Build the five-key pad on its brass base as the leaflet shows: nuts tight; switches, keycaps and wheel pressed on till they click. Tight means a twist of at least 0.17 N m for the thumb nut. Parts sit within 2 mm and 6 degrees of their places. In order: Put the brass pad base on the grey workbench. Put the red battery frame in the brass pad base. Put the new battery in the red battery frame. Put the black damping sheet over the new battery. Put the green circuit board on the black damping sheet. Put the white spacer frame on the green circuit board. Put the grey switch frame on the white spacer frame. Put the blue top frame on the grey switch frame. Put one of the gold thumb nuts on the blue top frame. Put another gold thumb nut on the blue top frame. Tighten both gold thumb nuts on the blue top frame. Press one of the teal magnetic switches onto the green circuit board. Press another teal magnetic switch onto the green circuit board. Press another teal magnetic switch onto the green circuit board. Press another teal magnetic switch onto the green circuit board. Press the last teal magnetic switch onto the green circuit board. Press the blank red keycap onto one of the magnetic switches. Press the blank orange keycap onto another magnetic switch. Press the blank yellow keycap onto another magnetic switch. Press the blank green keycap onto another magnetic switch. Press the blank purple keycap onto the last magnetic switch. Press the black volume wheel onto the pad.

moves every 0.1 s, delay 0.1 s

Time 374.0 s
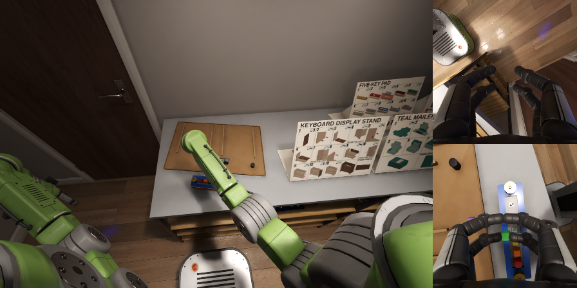C552 R503679333539592494482501402000t518492630i518504630m482514630r482487631e525625277 L358663298500600500411500545031t518523647i518477647m482476646r482523646e420621256 E494552

R500507492
Re500487499
R501500499
hold
hold
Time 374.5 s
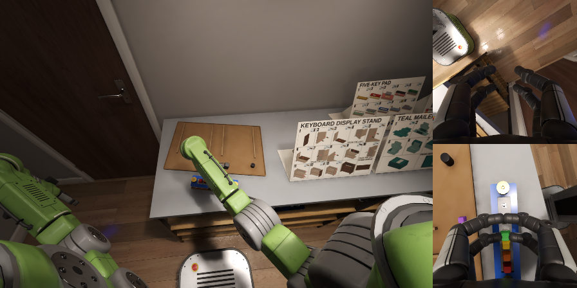C553 R503681329540592494486500401000t518492630i518504630m482514630r482487631e526625272 L358663297500600500411500545031t518523647i518477647m482476646r482523646e420621255 E494552

hold
hold
hold
R501502500
R501505499501500500500
R501506499
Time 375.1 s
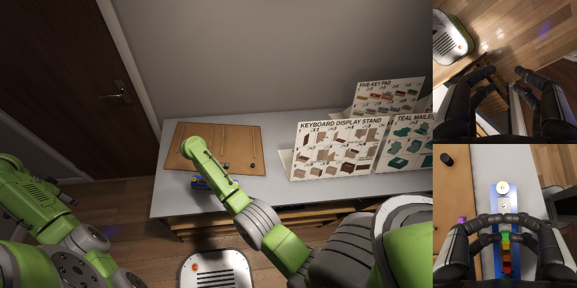C553 R503682330540591494486499401000t518492630i518504630m482514630r482487631e526626272 L358663297500600500411500545031t518523647i518477647m482476646r482523646e420621255 E494552

R501506499
R501504499500500500500
R502503499
hold
R501500500
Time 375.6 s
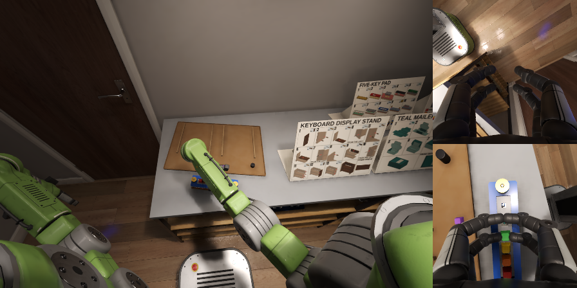C553 R504685329540591494486500401000t518492630i518504630m482514630r482487631e526627272 L358663297500600500411500545031t518523647i518477647m482476646r482523646e420621255 E494552

R500500500
R500500499
hold
R501500498
R501501498
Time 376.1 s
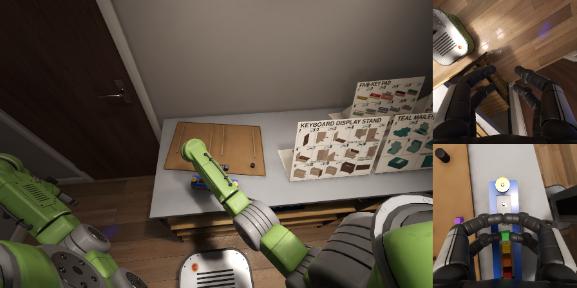C553 R503685330540591494486500401000t518492630i518504630m482514630r482487631e526628272 L358663297500600500411500545031t518523647i518477647m482476646r482523646e420621255 E494552

R502502499
R502504500
R501506499
hold
hold
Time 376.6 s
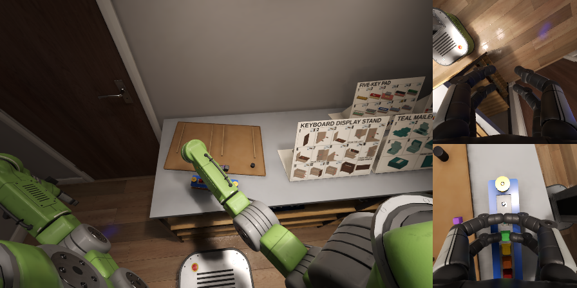C553 R503686330540591495486500401000t518492630i518504630m482515630r482487630e526629273 L358663297500600500411500545031t518523647i518477647m482476646r482523646e420621255 E494552

hold
R501501499
R501499499
R501498499
hold
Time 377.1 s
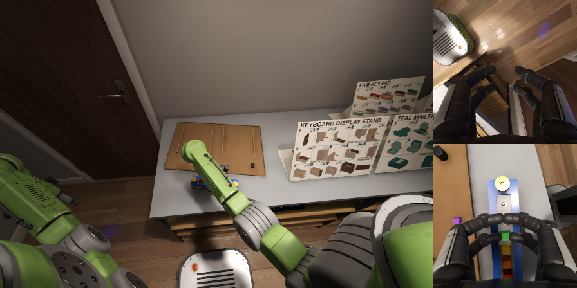C553 R503686330540592494486500401000t518492630i518504630m482515630r482487631e526628272 L358663298500600500411500545031t518523647i518477647m482476646r482523646e420621255 E494552

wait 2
Rt500502499i500497498m500496498r500504497
Rt500496500i500504500m500499499r500500499
Rt500490501i500512501m500504500r500496500
Rt500488502i500514501m500505500r500494500
Rt500492500m500505500r500494500
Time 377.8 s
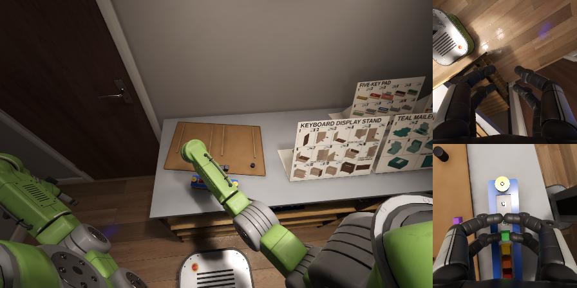C553 R503686330540591494486500401003t518489630i518508630m482515630r482486630e526628272 L358663297500600500411500545031t518523647i518477647m482476646r482523646e420621255 E494552

hold
Rt500499499m500501500r500499500
hold
hold
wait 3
R502493501500503501500
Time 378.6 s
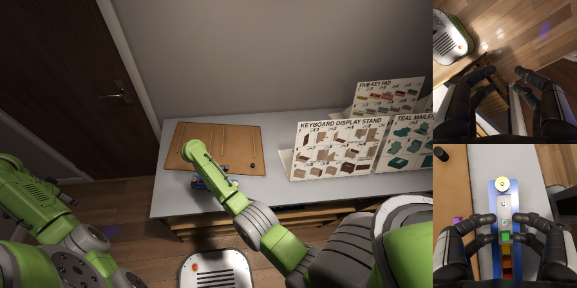C553 R503686330540591494486500401023t518480630i518519631m482520630r482481631e526628272 L358663297500600500411500545031t518523647i518477647m482476646r482523646e420621255 E494552

R503482504501507503500
R504480510503514508500
R506488518505525514500e510493510 Le499501501
R508497524507533517500
R509502525510535517500
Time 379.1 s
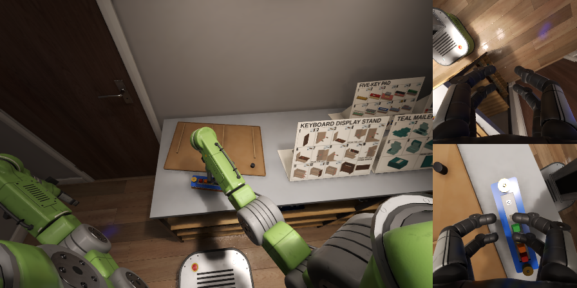C553 R505680336523597490458501409023t518480630i518519631m482520630r482481631e529626275 L358663297500600500411500545031t518523647i518477647m482476646r482523646e420622256 E494552

R508504524513535516500
R507504524515535515500
R507504523516535512500
R506505522518535510500
R505506522519534508500
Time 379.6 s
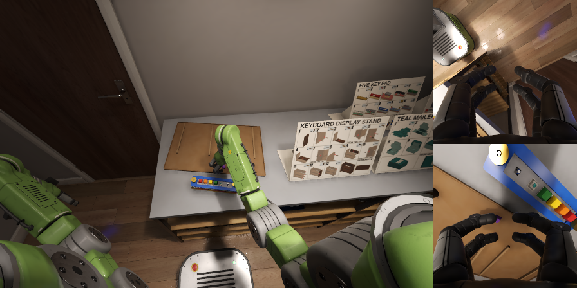C553 R507682350496599510411501455023t518480630i518519631m482520630r482481631e536637274 L358663297500600500411500545031t518523647i518477647m482476646r482523646e419622255 E494552

R505506522520534505500
R504508519517529502500
R502512513513520501500
R501511507508511500500
R501506502504504500500
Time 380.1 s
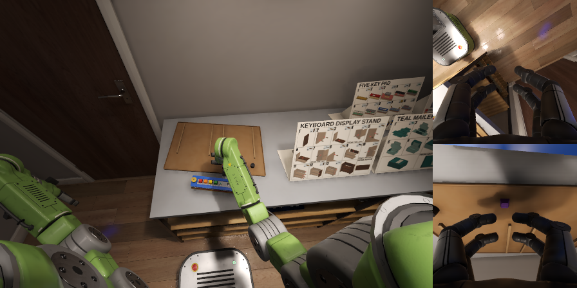C553 R509687361502592539400500505023t518480630i518519631m482520630r482481631e538645267 L358663297500600500411500545031t518523647i518477647m482476646r482523646e420622255 E494552

hold
hold
hold
R501507499
R501514499
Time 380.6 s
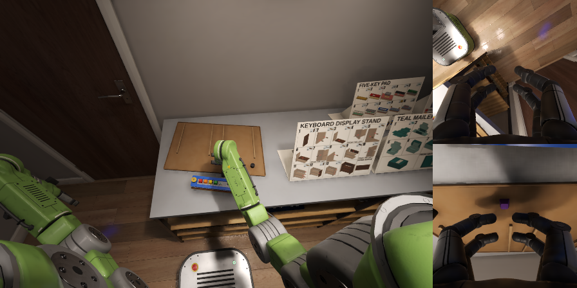C553 R509688361503591541400500506023t518480630i518519631m482520630r482481631e538646266 L358663297500600500411500545031t518523647i518477647m482476646r482523646e420622255 E494552

R501515499
R501512499
R501509499
R501506499
R501503499
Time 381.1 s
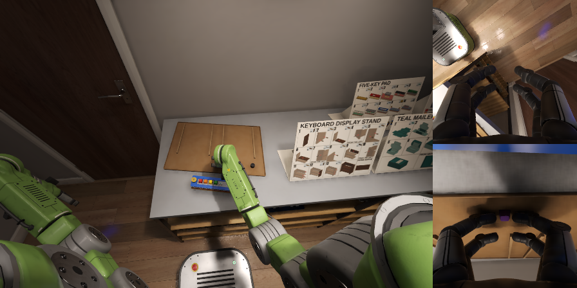C553 R509695361503591541400500506023t518480630i518519631m482520630r482481631e538647265 L358663297500600500411500545031t518523647i518477647m482476646r482523646e420622255 E494552

Ri500501500
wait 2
Rt500502500i500498500m500498499r500502499
R501499499t500504499i500495498m500495498r500505498
hold
Rt500503499i500495498m500496498r500504498
Rt500498501i500503502m500502502r500498502
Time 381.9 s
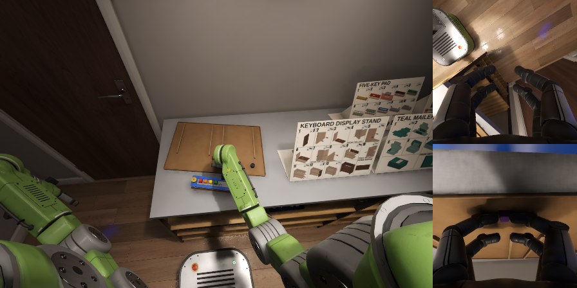C553 R509695361503591541400500506015t518484629i518515628m482515629r482485629e538647266 L358663297500600500411500545031t518523647i518477647m482476646r482523646e420622255 E494552

Rm500503502r500497502
Rt500498501i500504502
Rt500503501i500498501m500498501r500502501
Rt500506500i500495500m500495500r500505500
Rt500506500
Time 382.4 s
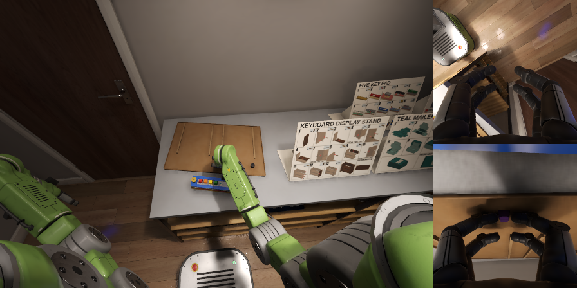C553 R509695361503591541400500506017t518484631i518517631m482517631r482484631e538647266 L358663297500600500411500545031t518523647i518477647m482476646r482523646e420622255 E494552

Rt500504500i500495500m500495500r500505500
Rt500498500i500500499m500495500r500505500
R501500499i500500499m500495500r500505500
Ri500500499m500495500r500505500
Rm500495500r500505500
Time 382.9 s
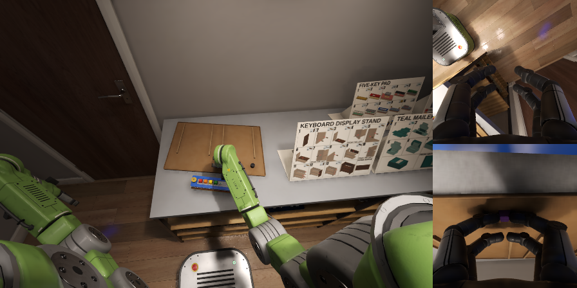C553 R509695361503591541400500506014t518485631i518515630m482509631r482491631e538647266 L358663297500600500411500545031t518523647i518477647m482476646r482523646e420622255 E494552

Rt500501500i500499500m500499500r500501500
R501498498500501500500t500503499i500496499m500498498r500503498
R501488495500506500500t500504499m500497498
R501478491500512500500
R500478484500523500500
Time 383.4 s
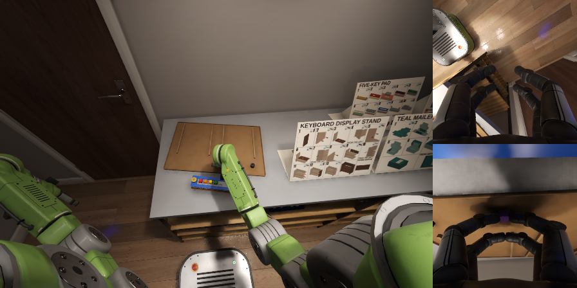C553 R509692360505591540401500512012t518486631i518514631m482507630r482494630e538647265 L358663297500600500411500545031t518523647i518477647m482476646r482523646e420622255 E494552

R499484477500533500500i500496498
R499488475500537500500i500495498
R499490474500538500500m500497498r500504498
R499491474500539500500t500504498i500494497m500496498r500505498
R500491474499540500500i500493497m500495497r500505497
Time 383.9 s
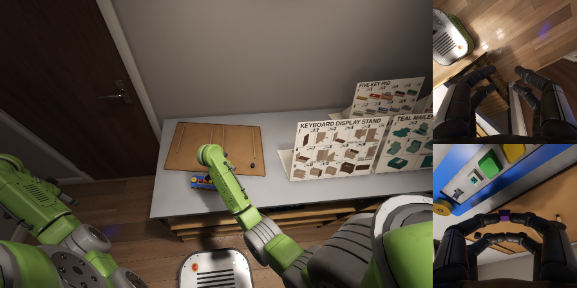C553 R509685347527591531426499568011t518486631i518514631m482506630r482494630e535645265 L358663297500600500411500545031t518523647i518477647m482476646r482523646e420622255 E494552

R500490475499540500500
R500491475499539500500
R500492475499538500500
R501494477499535499500
R501500482500527499500
